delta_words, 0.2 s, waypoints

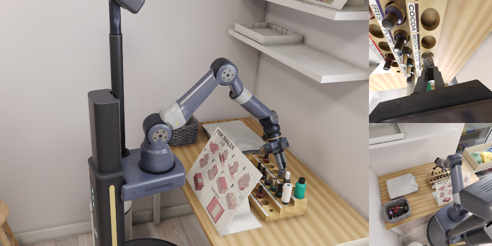R 487 889 1427, 32 86 -40, 78 -1 62, 17. Base. Camera 1034, 2 44 90, 100 -4 0

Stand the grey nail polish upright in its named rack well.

R down 6 away 1 close 6 B500500500
